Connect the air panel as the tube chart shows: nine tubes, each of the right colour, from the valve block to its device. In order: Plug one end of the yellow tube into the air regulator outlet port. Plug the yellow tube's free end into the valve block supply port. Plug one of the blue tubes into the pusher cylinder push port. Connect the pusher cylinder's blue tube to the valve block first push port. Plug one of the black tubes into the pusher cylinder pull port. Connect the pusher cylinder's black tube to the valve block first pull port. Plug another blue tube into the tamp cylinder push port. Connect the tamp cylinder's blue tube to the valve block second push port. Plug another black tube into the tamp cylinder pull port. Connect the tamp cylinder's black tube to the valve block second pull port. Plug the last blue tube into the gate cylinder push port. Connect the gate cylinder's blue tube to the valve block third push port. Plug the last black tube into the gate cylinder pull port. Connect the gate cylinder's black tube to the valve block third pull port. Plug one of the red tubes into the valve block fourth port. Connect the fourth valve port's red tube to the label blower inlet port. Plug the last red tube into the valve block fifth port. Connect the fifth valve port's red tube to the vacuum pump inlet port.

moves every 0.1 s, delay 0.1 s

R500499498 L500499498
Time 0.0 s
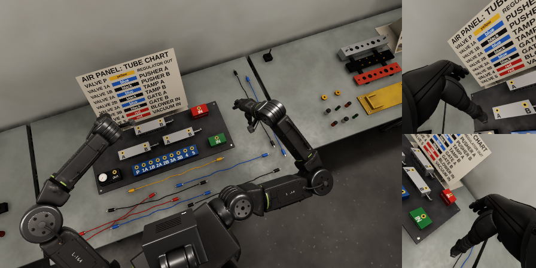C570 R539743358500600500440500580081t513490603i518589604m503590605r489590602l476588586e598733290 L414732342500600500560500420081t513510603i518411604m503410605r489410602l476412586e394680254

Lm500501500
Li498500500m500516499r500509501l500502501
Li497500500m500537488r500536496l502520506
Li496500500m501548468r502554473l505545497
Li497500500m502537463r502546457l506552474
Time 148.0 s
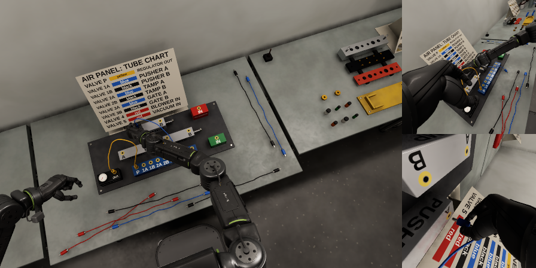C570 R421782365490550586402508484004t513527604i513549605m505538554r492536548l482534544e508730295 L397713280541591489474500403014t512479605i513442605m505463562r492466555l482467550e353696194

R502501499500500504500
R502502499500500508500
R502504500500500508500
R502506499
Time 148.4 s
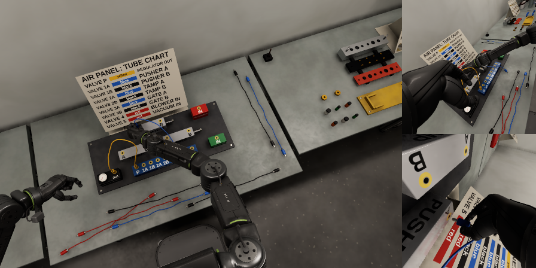C570 R421782365487549586401502484004t513527604i513549605m505538554r492536548l482534544e509733293 L397713280541591489474500403014t512479605i513442605m505463562r492466555l482467550e353696194

R502506499m500500501
R501505499500500501500
R501504499
R502504499
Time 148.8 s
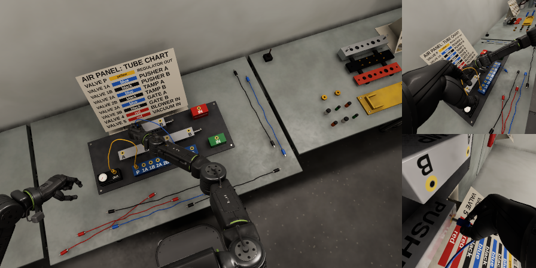C570 R421784365486549586401500484004t513527604i513549605m505538554r492536548l482534544e508735292 L397713280541591489474500403014t512479605i513442605m505463562r492466555l482467550e353696194

hold
R502501499
Rt500508498i501491497
Rt501510497i502489496m500500499
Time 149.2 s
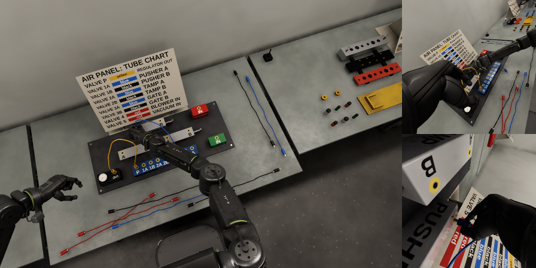C570 R421785364486549586401500484004t512527604i513550605m505538555r492536548l482534544e508736292 L397713280541591489474500403014t512479605i513442605m505463562r492466555l482467550e353696194

Rt501511497i502488496r500500499
Rt501512497i502486495l500501499
R502500499t502515496i503484494m500500499
R502502499
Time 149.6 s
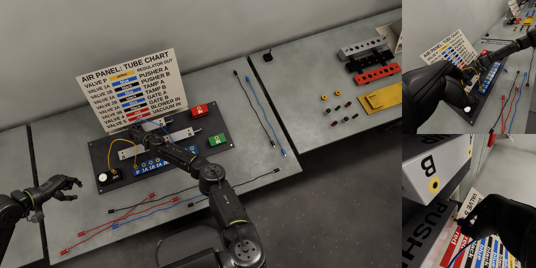C570 R421785365486549586401500484003t512528604i513549605m505538554r492536548l482535543e507736291 L397713280541591489474500403014t512479605i513442605m505463562r492466555l482467550e353696194

R503503499
R502504500
R503504500
hold
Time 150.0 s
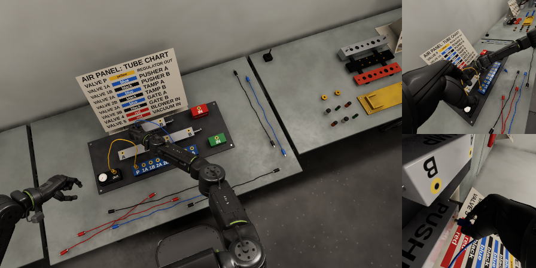C570 R421786365486549586401500484003t511528604i514550606m505538553r492536547l482535543e507736291 L397713280541591489474500403014t512479605i513442605m505463562r492466555l482467550e353696194

hold
hold
R502500499
R501500499t502510497i501488496
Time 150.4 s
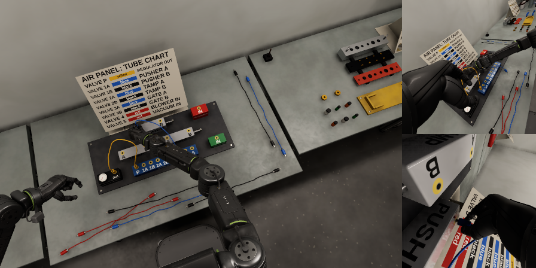C570 R421786365486549586401500484003t511528604i514550606m505538553r492536547l482535543e507736291 L397713280541591489474500403014t512479605i513442605m505463562r492466555l482467550e353696194

Rt501503499i501496499
Rt500499500i500501500
Rt500499500
Rt500498500i500502500
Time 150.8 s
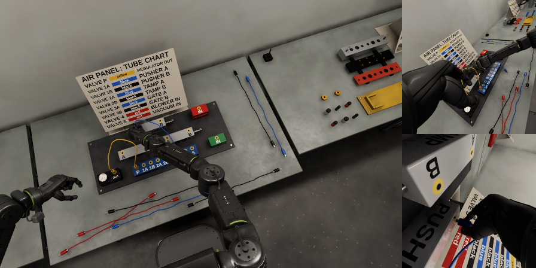C570 R421786365486549586401500484005t511527604i514551606m505538553r492536547l482535543e507736291 L397713280541591489474500403014t512479605i513442605m505463562r492466555l482467550e353696194

Rt500498500i500502500
Rt501495500i500506500m500500501r500499501l500499501
Ri499505499m500499504r500499504l500500502
Ri499503499m500500505r500499503l500498504
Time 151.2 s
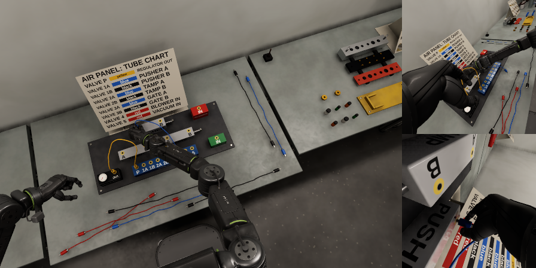C570 R421786365486549586401500484011t512523604i514556606m505537554r492535549l482535544e507736291 L397713280541591489474500403014t512479605i513442605m505463562r492466555l482467550e353696194

Rt501499500m500500505l500499502
Rm500500503r500498503l501499504
Rr500498503l501499503
Rm500500502l501499503
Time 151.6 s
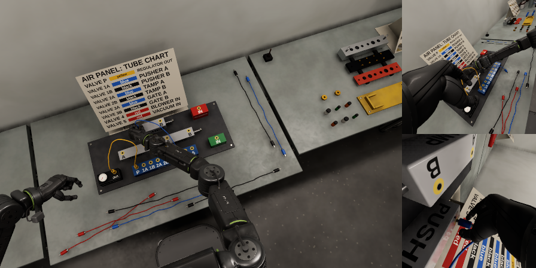C570 R421786365486549586401500484012t512522604i513557605m506537559r492533553l482533548e507736291 L397713280541591489474500403014t512479605i513442605m505463562r492466555l482467550e353696194

Rr500500502
Rm500500502l500500501
Rm500500502l500500501
Rr500501501
R501495499497500500500
R500490498492500499500
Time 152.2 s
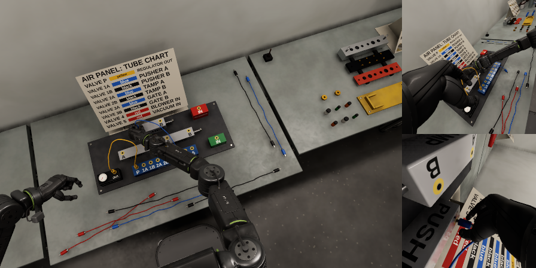C570 R421786365486549586401500484012t512522604i513557605m506537562r492533555l482533550e507736291 L397713280541591489474500403014t512479605i513442605m505463562r492466555l482467550e353696194

R500485497487499498500
R501484497483499497500
R504487499485500497500
R505491501
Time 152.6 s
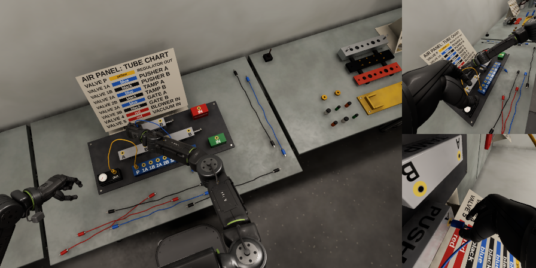C570 R420782364486562577402500483012t512522604i513557605m506537562r492534555l482533550e506722298 L397713280541591489474500403014t512479605i513442605m505463562r492466555l482467550e353696194

hold
hold
hold
hold
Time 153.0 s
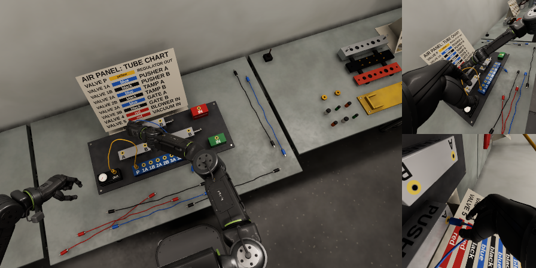C570 R421781364487565575401500484012t512522604i513557605m506537562r492534555l482533550e505718299 L397713280541591489474500403014t512479605i513442605m505463562r492466555l482467550e353696194

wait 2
R502499497
R502498496
R502499497
hold
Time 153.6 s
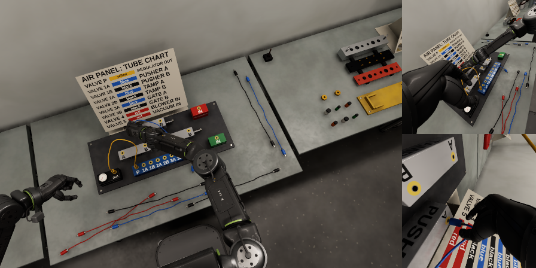C570 R421781364488565575401500483012t512522604i513557605m506537562r492534555l482533550e506718300 L397713280541591489474500403014t512479605i513442605m505463562r492466555l482467550e353696194

hold
hold
R501499499t500503500i500498500
R501499501
